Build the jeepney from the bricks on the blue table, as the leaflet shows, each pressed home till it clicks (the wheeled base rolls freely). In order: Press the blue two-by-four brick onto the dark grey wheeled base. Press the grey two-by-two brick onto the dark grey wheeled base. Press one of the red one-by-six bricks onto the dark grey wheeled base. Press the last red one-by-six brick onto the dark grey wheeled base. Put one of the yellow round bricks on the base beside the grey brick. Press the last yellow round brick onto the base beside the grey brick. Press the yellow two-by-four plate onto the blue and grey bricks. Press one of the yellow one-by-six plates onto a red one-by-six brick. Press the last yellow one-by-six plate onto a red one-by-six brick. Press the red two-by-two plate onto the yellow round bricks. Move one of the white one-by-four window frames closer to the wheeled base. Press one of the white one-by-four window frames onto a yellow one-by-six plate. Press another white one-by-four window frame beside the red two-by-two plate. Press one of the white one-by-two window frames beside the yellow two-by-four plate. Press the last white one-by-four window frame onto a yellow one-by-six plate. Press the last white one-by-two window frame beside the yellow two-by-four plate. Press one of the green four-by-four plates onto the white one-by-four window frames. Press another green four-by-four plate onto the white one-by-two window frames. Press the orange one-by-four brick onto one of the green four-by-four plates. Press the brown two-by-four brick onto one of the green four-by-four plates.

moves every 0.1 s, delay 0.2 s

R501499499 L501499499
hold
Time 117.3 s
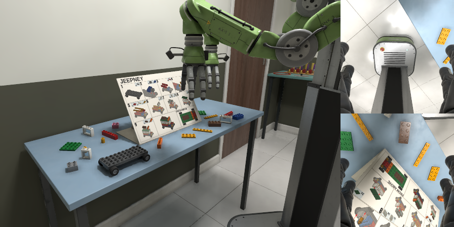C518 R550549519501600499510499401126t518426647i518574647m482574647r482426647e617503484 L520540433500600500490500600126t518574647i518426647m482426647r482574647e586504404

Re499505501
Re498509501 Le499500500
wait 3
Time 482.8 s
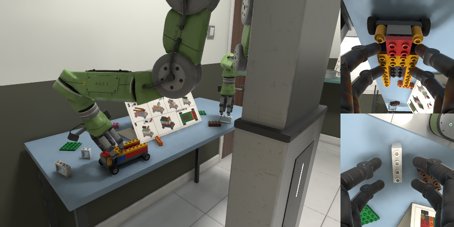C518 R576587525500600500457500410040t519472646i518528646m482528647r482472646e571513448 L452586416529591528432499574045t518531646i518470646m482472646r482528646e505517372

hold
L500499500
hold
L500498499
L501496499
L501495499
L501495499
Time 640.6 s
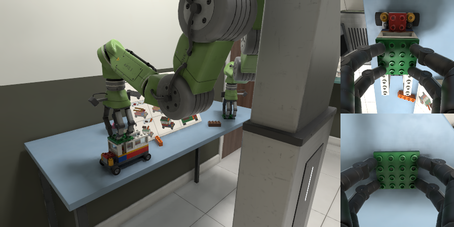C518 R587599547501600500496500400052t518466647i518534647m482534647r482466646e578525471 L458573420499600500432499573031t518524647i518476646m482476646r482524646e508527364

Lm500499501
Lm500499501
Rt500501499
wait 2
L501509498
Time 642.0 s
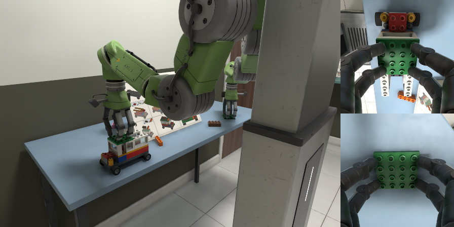C518 R587599547501600500496500400052t518466646i518534647m482534647r482466647e578525471 L458574419499600501432499573032t519525646i518477646m482477646r482524646e508527364

Rt501501500i500499500 Li500498502m500497502r500499501
L501516497
Ri500499499
Rt500501500r500500501 Lm500496502
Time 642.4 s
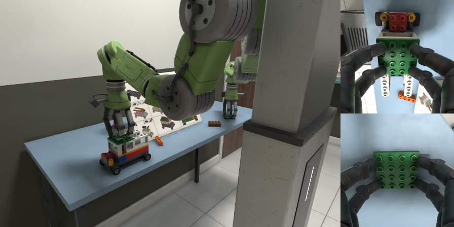C518 R587599547501600500496500400052t519466647i518534647m482534647r482466646e578525471 L458574419499600501432499573031t518524646i518477646m482477646r482525646e508528364

Li500497502
Rm500501500
hold
L502515497r500499501
L501513497m500496503r500499502
Rt499501500 L501511498
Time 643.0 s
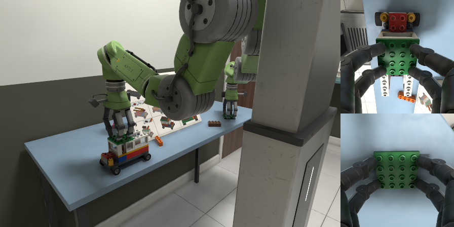C518 R587599547501600500496500400052t519466647i518534646m482534647r482466646e578526471 L458574419499600501432499573031t518524646i518477646m482477646r482524646e508528364

Ri500499500 L501508498
L501505498i500497502m500496502r500499501
Rt500501500 L500501498
Rm500499500 L500496499
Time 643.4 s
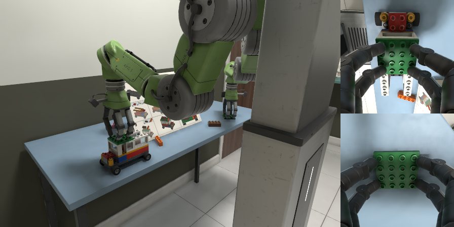C518 R587599547501600500496500400052t518466647i518534646m482534647r482466646e578526471 L458573420499600501432499573031t518524646i518476647m482476647r482523647e508527364

L500491499499499500500t500501500i500497501m500495501r500501500
L499489500500493501500i500500499m500500499r500502499
L498491502500486500500t500502500i500501498
L498493502500483500500m500502498r500502499
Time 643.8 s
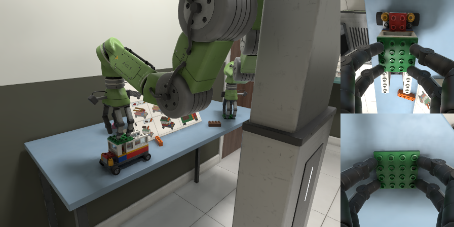C518 R587599547501600500496500400052t518466647i518534646m482534647r482466647e578526471 L457570420499600500429500570035t518524646i518473648m482472649r482524648e508526365

L497495502500483500500t500502500i500499499r500502500
L497497502501483500500m500500499
L497498502501482500500m500499500r500502500
L497497501500482500500
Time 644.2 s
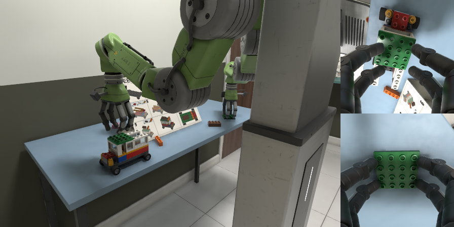C518 R587599547501600500496500400052t518466647i518534646m482534647r482466647e578526471 L456568421500600500414500551036t518526646i518474647m482474647r482526647e507524366

L498497501500483500500t500501500i500499500m500498500r500502500
L498498502500483500500
Rt501501500 L498498502500483500500t500502500i500498500m500498500r500502500
Re500499500 L498497502500483500500e497500503
